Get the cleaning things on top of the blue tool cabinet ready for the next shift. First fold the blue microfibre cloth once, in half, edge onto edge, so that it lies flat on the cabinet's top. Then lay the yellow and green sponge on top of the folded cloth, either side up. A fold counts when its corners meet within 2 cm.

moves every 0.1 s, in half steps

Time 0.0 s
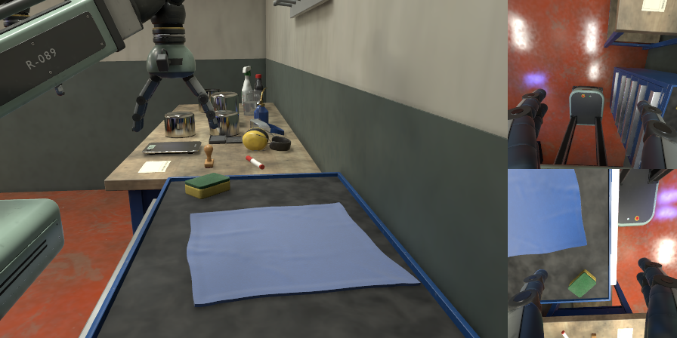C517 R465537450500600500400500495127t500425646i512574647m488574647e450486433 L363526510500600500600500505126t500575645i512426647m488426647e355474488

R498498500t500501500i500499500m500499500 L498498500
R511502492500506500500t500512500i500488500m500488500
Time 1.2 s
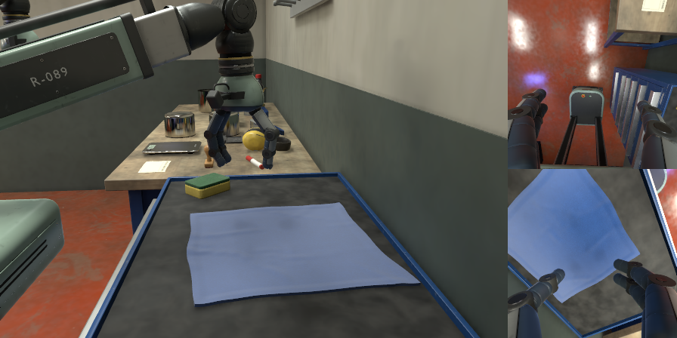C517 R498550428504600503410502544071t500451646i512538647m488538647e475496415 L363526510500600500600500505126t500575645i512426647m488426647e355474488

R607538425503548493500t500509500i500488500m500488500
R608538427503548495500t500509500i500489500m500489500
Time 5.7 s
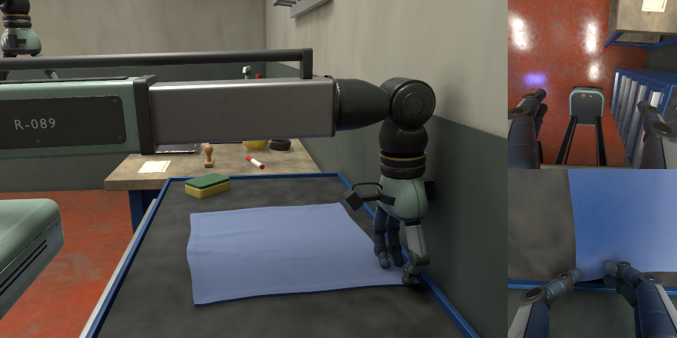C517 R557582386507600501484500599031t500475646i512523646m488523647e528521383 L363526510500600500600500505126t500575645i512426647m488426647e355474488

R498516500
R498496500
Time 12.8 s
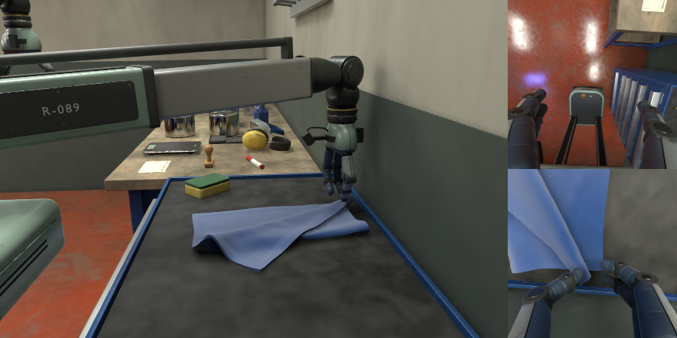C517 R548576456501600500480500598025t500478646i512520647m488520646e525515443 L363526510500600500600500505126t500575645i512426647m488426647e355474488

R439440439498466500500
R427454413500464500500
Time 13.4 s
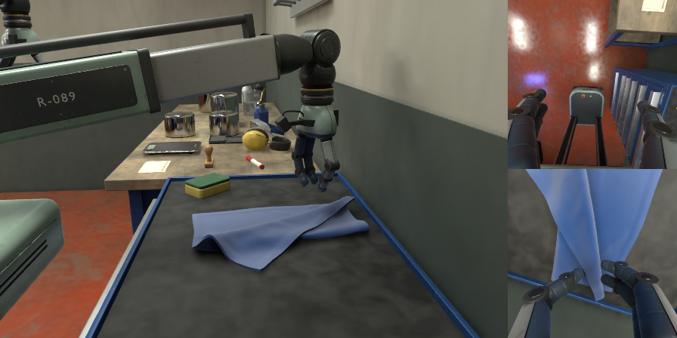C517 R531564437501600500451500587025t500478646i512520647m488520646e508506425 L363526510500600500600500505126t500575645i512426647m488426647e355474488

R419488394498466500500
R421504394498466500500
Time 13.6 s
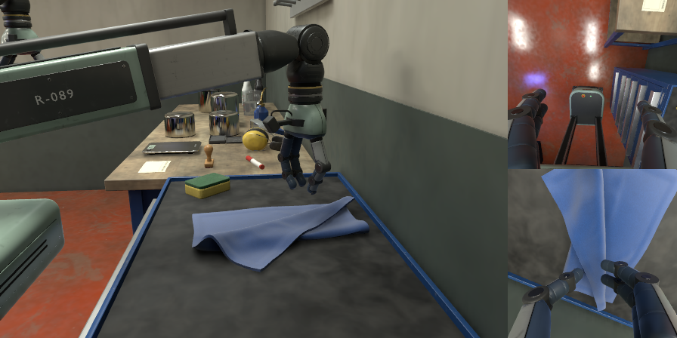C517 R527563430501600500445500583025t500478646i512520647m488520646e502505418 L363526510500600500600500505126t500575645i512426647m488426647e355474488

R423520395498464502500
R423534395498464502500
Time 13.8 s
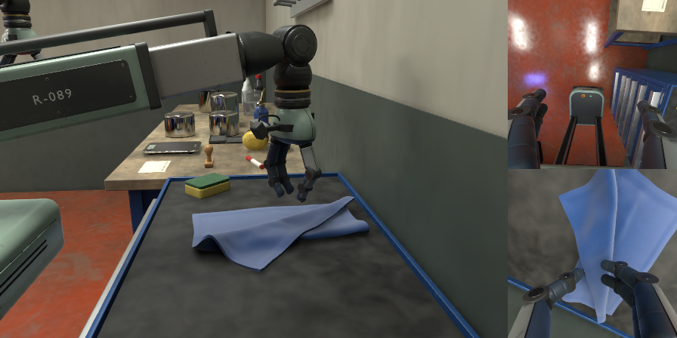C517 R519564420501600500435500576025t500478646i512520647m488520646e495506410 L363526510500600500600500505126t500575645i512426647m488426647e355474488

R426540397498464502500
R426544397498466502500
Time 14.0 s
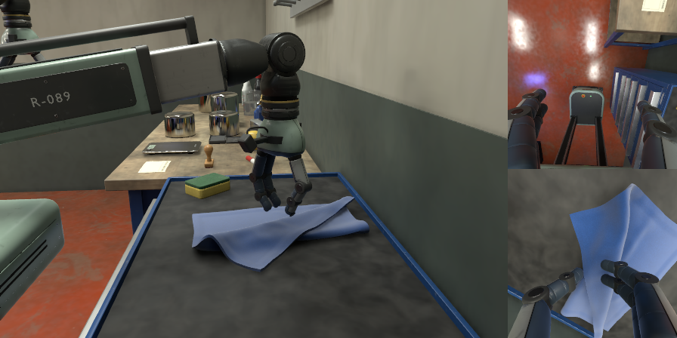C517 R513567411500600500428500569025t500478646i512520647m488520646e489509403 L363526510500600500600500505126t500575645i512426647m488426647e355474488

R434540407500468500500
R445534423500474500500
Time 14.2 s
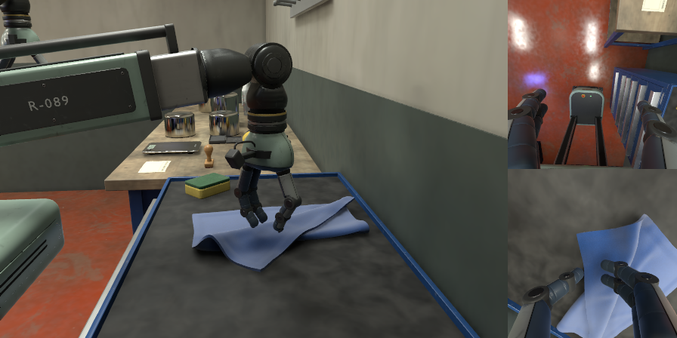C517 R508571403500600500422500563025t500478646i512520647m488520646e484512396 L363526510500600500600500505126t500575645i512426647m488426647e355474488

R461522447500482500500
R477510470498490500500
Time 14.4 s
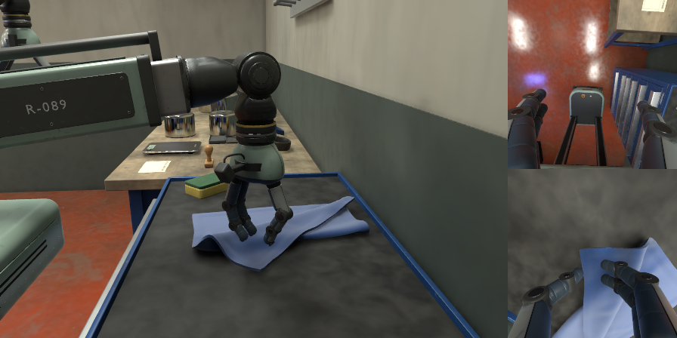C517 R504573398500600500418500558025t500478646i512520647m488520646e480514392 L363526510500600500600500505126t500575645i512426647m488426647e355474488

R489504488
hold
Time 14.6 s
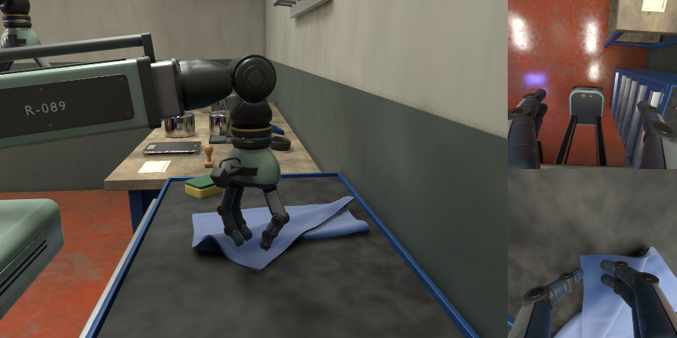C517 R503574397500600500417500556025t500478646i512520647m488520646e479515391 L363526510500600500600500505126t500575645i512426647m488426647e355474488

hold
hold
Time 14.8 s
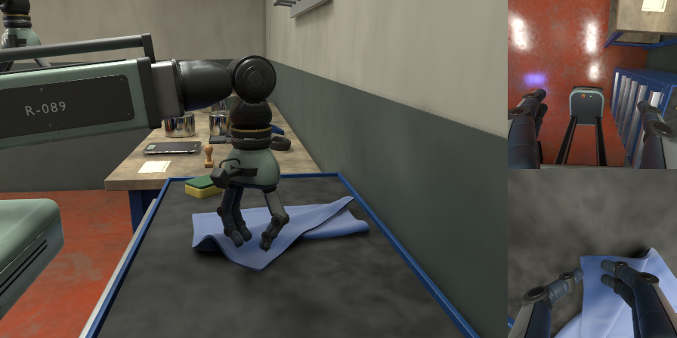C517 R503574397500600500417500556025t500478646i512520647m488520646e479515391 L363526510500600500600500505126t500575645i512426647m488426647e355474488

R497510505t500497500i500504500m500504500
R497522507
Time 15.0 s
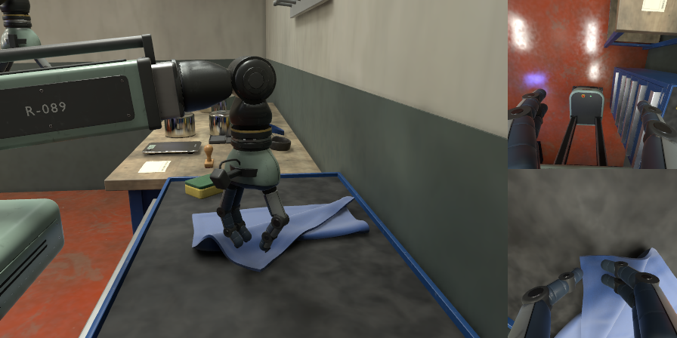C517 R503575397500600500417500556027t500477646i512521647m488521646e479515391 L363526510500600500600500505126t500575645i512426647m488426647e355474488

R498536509
R498540509502498500500
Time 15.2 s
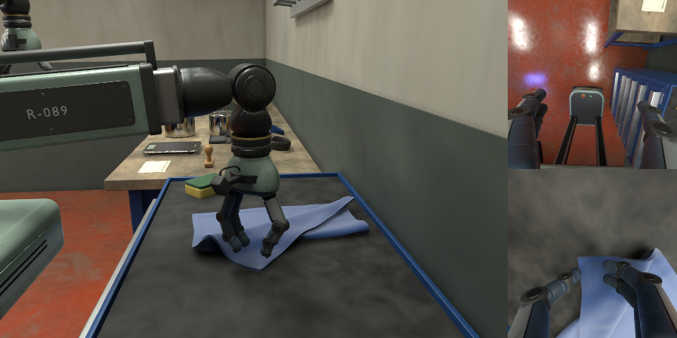C517 R503577397500600499417500556031t500476646i512523647m488523646e479517392 L363526510500600500600500505126t500575645i512426647m488426647e355474488

R497536507
R499526504
